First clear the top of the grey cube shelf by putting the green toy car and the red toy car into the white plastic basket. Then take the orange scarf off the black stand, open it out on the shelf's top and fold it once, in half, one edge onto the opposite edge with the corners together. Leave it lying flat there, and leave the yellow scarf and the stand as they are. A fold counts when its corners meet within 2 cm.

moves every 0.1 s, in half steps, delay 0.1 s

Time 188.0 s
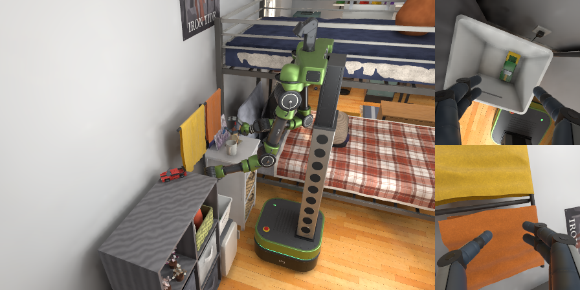C533 R512734682406469512530405496050t500466646i512533647m488533647e645747716 L481826622493600502507499600087t500553646i512449647m488448647e567746604

L496388474505454493500
L498382470506454495500
L501380467507456496500
L501378465509454498500
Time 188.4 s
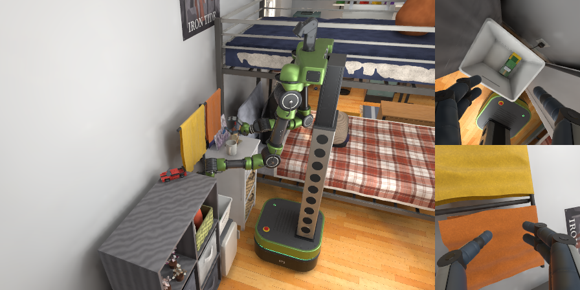C533 R512734682406469512530405496050t500466646i512533647m488533647e645747716 L480806617495600504480495598087t500553646i512449647m488448647e572748603

L502378463510456499500
L500382460510456502500
L500386457511456504500
L496394456514456504500
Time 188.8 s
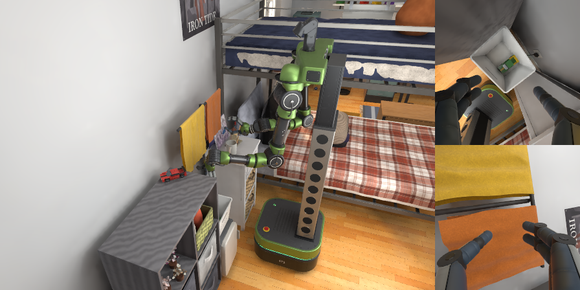C533 R512734682406469512530405496050t500466646i512533647m488533647e645747716 L480786610493599509455489589087t500553646i512449647m488448647e576748602

L491398457517456504500
L487406458517458501500
L484414458518458500500
L480422459519460497500
